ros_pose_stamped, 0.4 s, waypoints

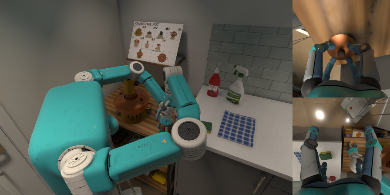R 418 -32 344, 0 0 -100, 0 100 0, 126, tips 0 -73 123, 72 0 123, 0 72 123, -72 0 123. L 470 159 34, -2 1 -100, 32 95 1, 43, tips 0 28 123, 28 0 123, 0 -28 123, -28 0 123. Base. Camera 162 -586 882, 20 79 -58, 96 -29 -6
right_pose: {position: {x: 0.4176, y: -0.0320, z: 0.3438}, orientation: {x: 0.000, y: -1.000, z: 0.000, w: 0.001}}
right_gripper: {position: 0.1261}
right_thumb: {thumb_x: 0.0000, thumb_y: -0.0726, thumb_z: 0.1232}
right_index: {index_x: 0.0724, index_y: 0.0000, index_z: 0.1233}
right_middle: {middle_x: 0.0000, middle_y: 0.0724, middle_z: 0.1233}
right_ring: {ring_x: -0.0724, ring_y: 0.0000, ring_z: 0.1233}
left_pose: {position: {x: 0.4702, y: 0.1593, z: 0.0340}, orientation: {x: -0.164, y: -0.986, z: -0.005, w: 0.009}}
left_gripper: {position: 0.0429}
left_thumb: {thumb_x: 0.0000, thumb_y: 0.0281, thumb_z: 0.1234}
left_index: {index_x: 0.0283, index_y: 0.0000, index_z: 0.1232}
left_middle: {middle_x: 0.0000, middle_y: -0.0281, middle_z: 0.1234}
left_ring: {ring_x: -0.0281, ring_y: 0.0000, ring_z: 0.1233}
base: {forward: 0.0000, left: 0.0000, turn_left: 0.000}

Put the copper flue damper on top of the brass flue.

right_thumb: {thumb_x: 0.0000, thumb_y: -0.0725, thumb_z: 0.1232}
right_middle: {middle_x: 0.0000, middle_y: 0.0723, middle_z: 0.1233}
left_pose: {position: {x: 0.4701, y: 0.1596, z: 0.0343}, orientation: {x: -0.164, y: -0.986, z: -0.005, w: 0.009}}
left_gripper: {position: 0.0301}
left_thumb: {thumb_x: 0.0000, thumb_y: 0.0212, thumb_z: 0.1234}
left_index: {index_x: 0.0233, index_y: 0.0000, index_z: 0.1232}
left_middle: {middle_x: 0.0000, middle_y: -0.0221, middle_z: 0.1235}
left_ring: {ring_x: -0.0231, ring_y: 0.0000, ring_z: 0.1233}
